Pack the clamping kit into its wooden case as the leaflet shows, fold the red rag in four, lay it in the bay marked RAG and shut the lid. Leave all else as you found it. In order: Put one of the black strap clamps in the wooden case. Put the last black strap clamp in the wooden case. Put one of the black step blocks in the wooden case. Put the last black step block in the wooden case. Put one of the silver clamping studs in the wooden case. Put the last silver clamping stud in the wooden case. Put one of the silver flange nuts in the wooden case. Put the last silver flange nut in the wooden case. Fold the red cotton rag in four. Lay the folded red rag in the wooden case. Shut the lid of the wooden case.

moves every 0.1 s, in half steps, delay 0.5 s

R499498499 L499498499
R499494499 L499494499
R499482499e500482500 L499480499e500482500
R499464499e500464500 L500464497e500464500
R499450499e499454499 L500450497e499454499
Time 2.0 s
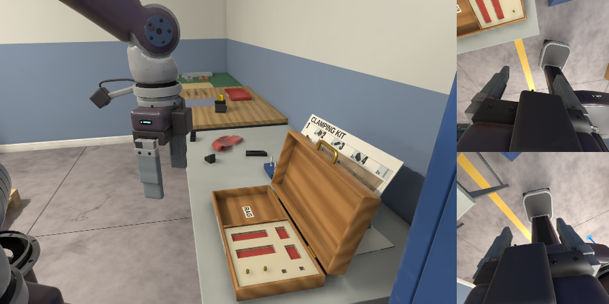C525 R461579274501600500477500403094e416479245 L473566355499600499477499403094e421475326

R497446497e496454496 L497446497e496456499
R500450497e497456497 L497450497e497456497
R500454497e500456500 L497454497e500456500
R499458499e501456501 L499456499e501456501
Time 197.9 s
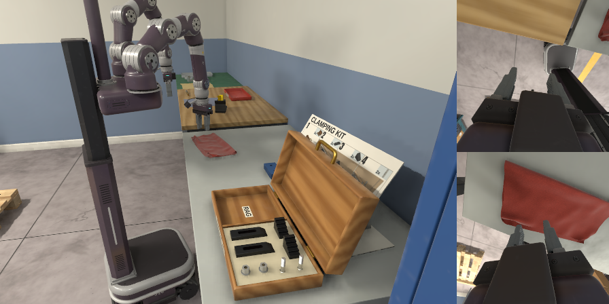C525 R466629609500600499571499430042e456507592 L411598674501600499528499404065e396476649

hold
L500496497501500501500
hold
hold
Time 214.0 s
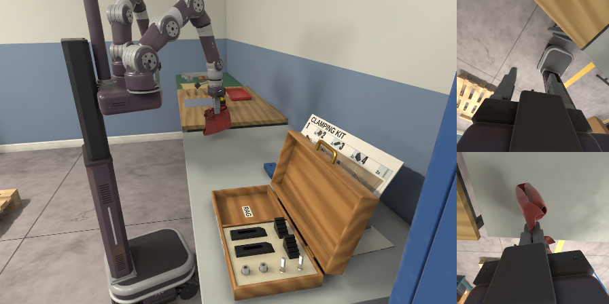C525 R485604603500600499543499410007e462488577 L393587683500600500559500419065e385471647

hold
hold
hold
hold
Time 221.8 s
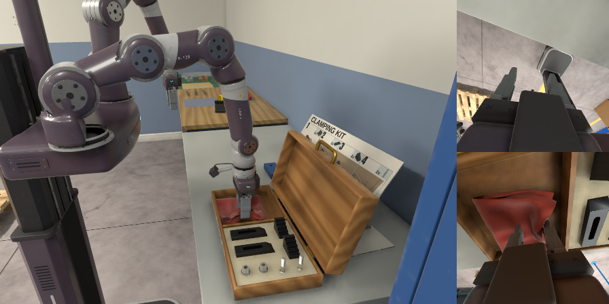C525 R510639438500600500516500401045e490517428 L440587553500600500532500405065e422471521

R520406523
R514440515
R505476507
R500494500
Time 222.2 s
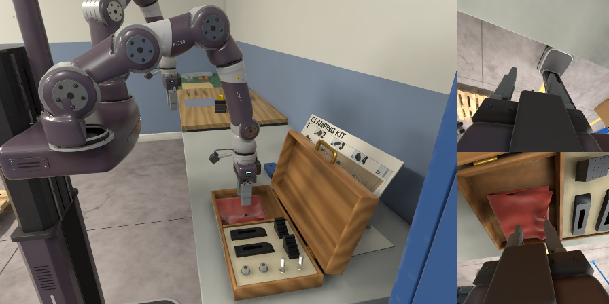C525 R512623439501600501516500401045e485501426 L440587552500600500532500405065e422471521

hold
hold
hold
R514472491495476493491
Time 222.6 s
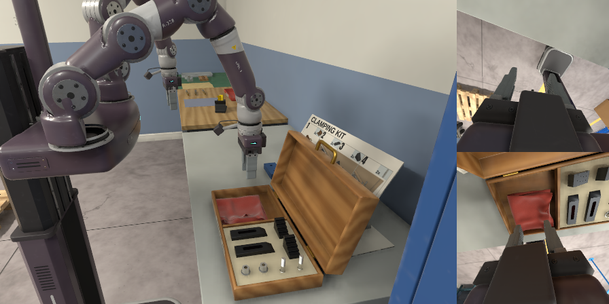C525 R515608443500600500516500401045e481493426 L440587553500600500532500405065e422471521

R530446484491452489500
R537432483491442486500
R539432484491442486500
R539432484491442486500
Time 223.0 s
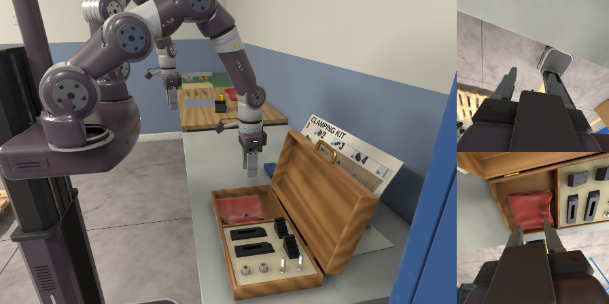C525 R515607443500600500516500401045e481493426 L440587553500600500532500405065e422471521

R542434481489442488500
R544440478489442488500
R548444476491442486500
R552448472491442486500
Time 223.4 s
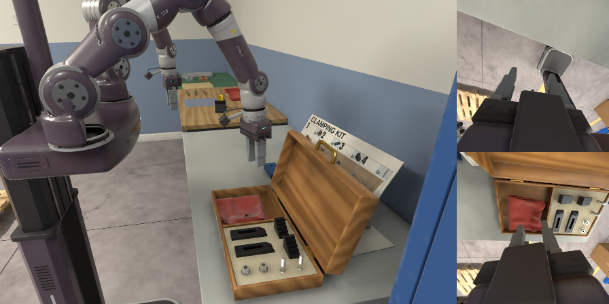C525 R523594440511599496555490417036e476486423 L440587553500600500532500405065e422471521

R559452467491442486500
R562458464489442488500
R563460466491442486500
R563462466491442486500
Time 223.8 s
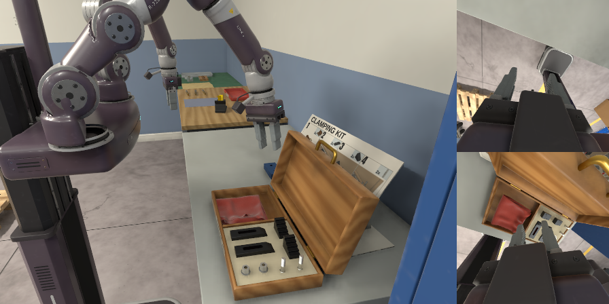C525 R531583437521598496580480444036e473480419 L440587553500600500532500405065e422471521

R564466468492444488500
R570482479494458489500
R572500492497476492500
R548506498498490496500
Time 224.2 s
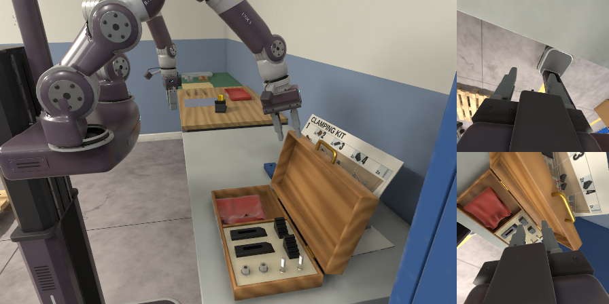C525 R544573430531595500594469483036e474479413 L440587553500600500532500405065e422471521

R520502499
hold
hold
R496498499500500500500
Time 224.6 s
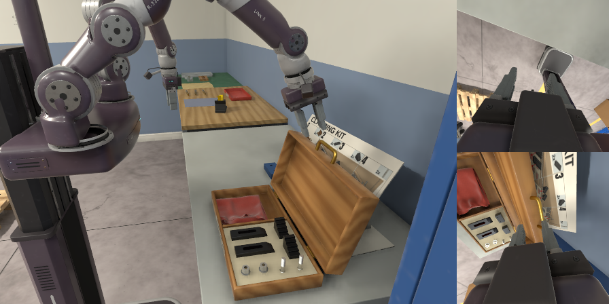C525 R559570426536593506592463514036e480484409 L440587552500600500532500405065e422471521

hold
hold
hold
hold
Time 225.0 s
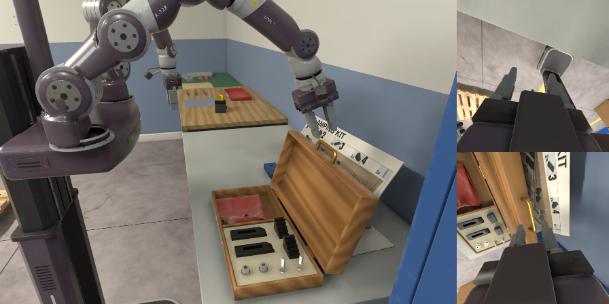C525 R562570426537593506591462515036e481486409 L440587552500600500532500405065e422471521

R504516498
R513534501
R517542502
R516540501
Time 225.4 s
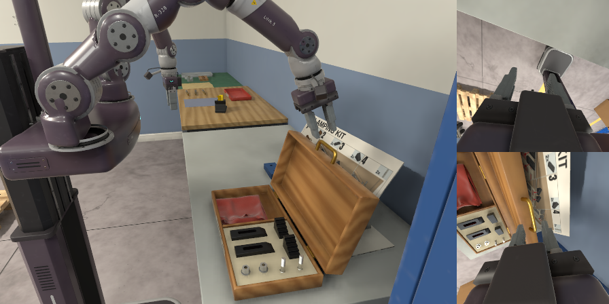C525 R562570427537593506592463515036e481486410 L440587552500600500532500405065e422471521

R514538499
R511534499
R506520500
hold
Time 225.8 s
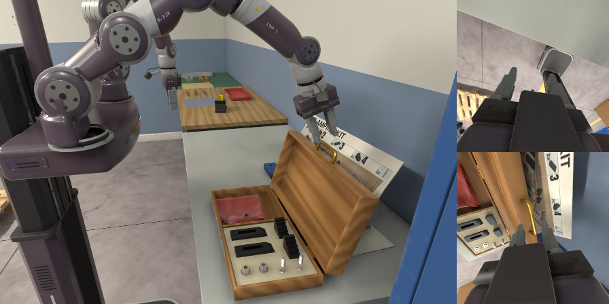C525 R564576427537593506592463515036e484490410 L440587552500600500532500405065e422471521

hold
hold
R499498499500500500496
hold
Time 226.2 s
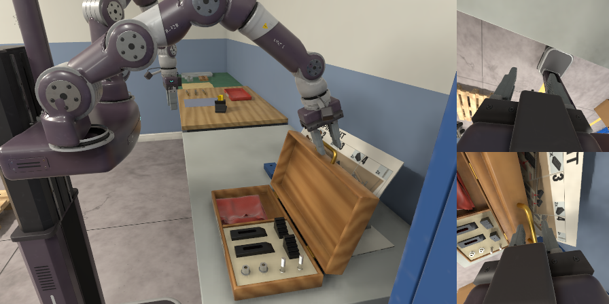C525 R567583427537593506592463515036e488496411 L440587552500600500532500405065e422471521

R497498497500500500496
R497498497
R497498497500500500496
hold
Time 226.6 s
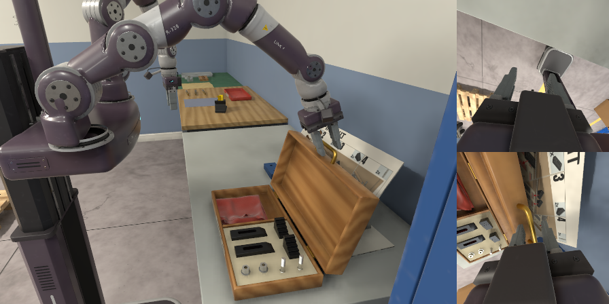C525 R567583427537593506592463515032e488496411 L440587552500600500532500405065e422471521

R499498499501500499496
hold
R499498499500500500496
hold
